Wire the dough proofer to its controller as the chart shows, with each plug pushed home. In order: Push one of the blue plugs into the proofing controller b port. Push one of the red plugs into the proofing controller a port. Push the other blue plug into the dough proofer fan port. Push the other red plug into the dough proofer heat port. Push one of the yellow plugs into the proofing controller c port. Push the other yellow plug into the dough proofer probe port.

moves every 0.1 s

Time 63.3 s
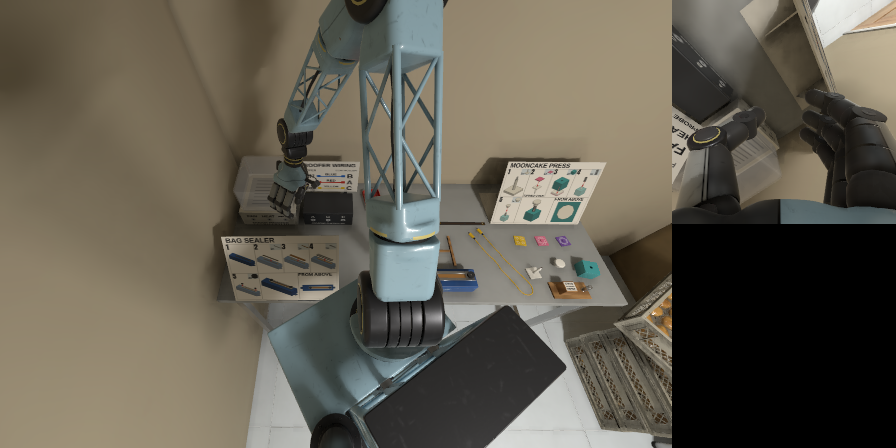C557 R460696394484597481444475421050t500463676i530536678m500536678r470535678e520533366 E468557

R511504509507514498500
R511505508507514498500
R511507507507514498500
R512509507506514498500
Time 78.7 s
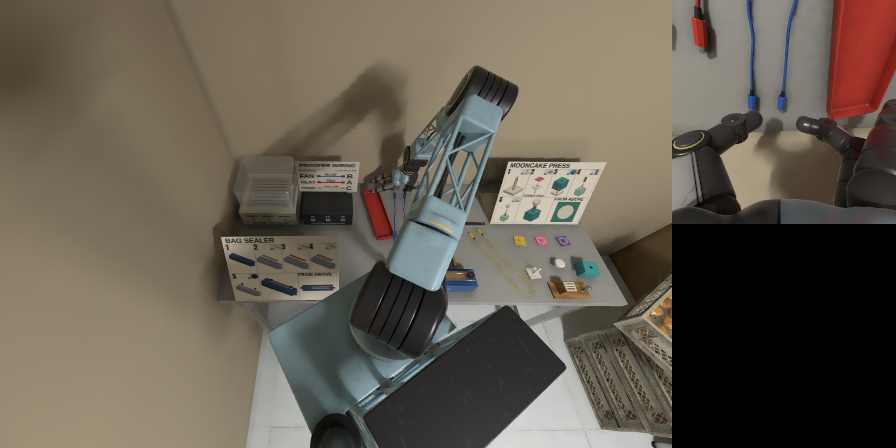C557 R575761466494598520400493504040t500462663i530625657m500525660r470624657e582595392 E468557

Rt500509493m500497500
Rt500507497
Rt500506500
Rt500505501
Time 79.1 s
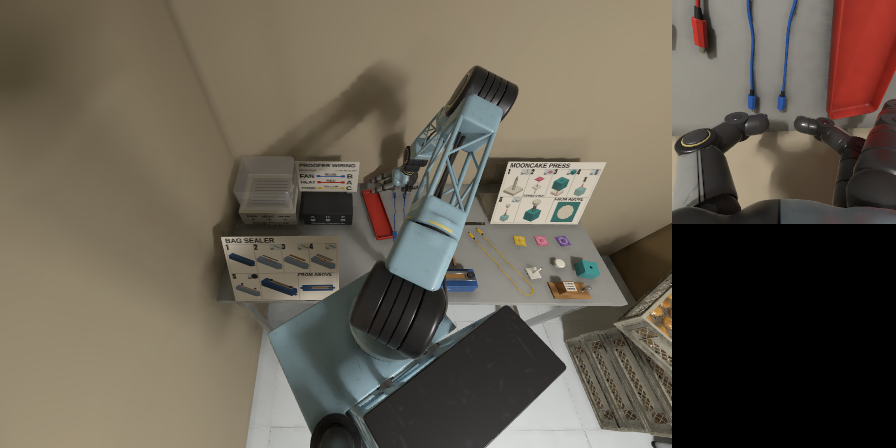C557 R575761466494598520400493504029t500470657i530625657m500523660r470624657e582595392 E468557

Rt500502501
Rt500503499i500499501m500496498r500498502
Rt500501500i500500499m500499500r500501500
hold
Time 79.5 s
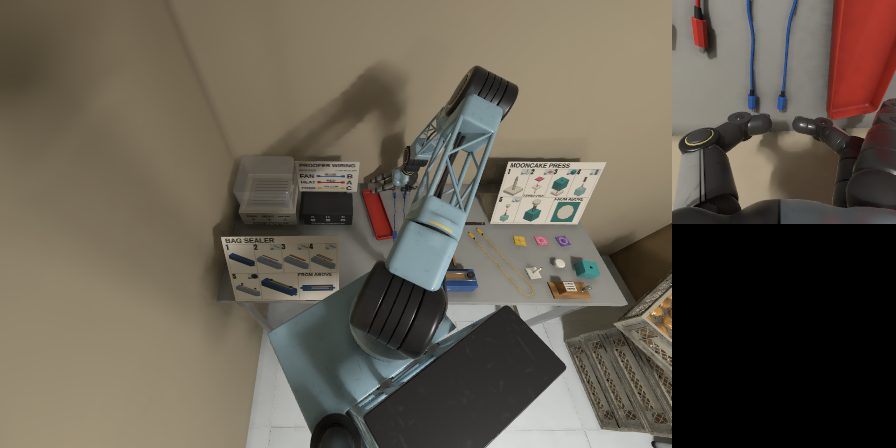C557 R575761466494598520400493504025t500473658i530623659m500521659r470625657e582595392 E468557

Rt500503499i500499500m500497499r500499501
Rt500503500i500505496m500502500r500499500
Ri500505496
Rr500502498
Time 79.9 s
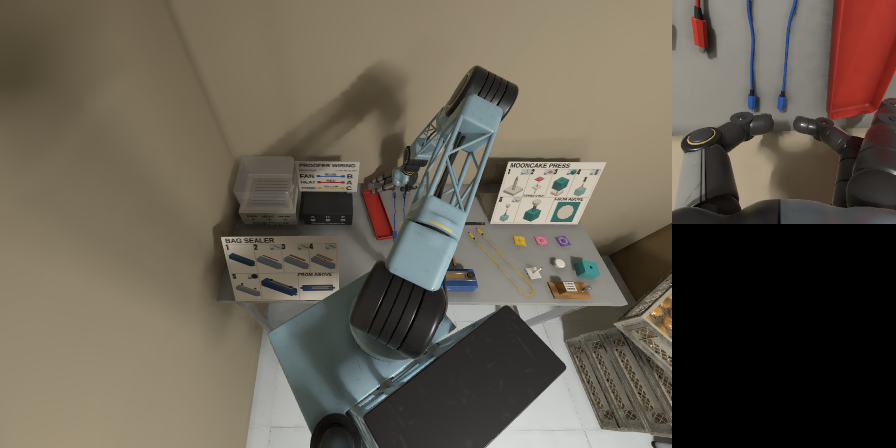C557 R575761466494598520400493504024t500475657i530623658m500522659r470620661e582595392 E468557

Rm500501501r500505496
hold
Rr500503497
hold
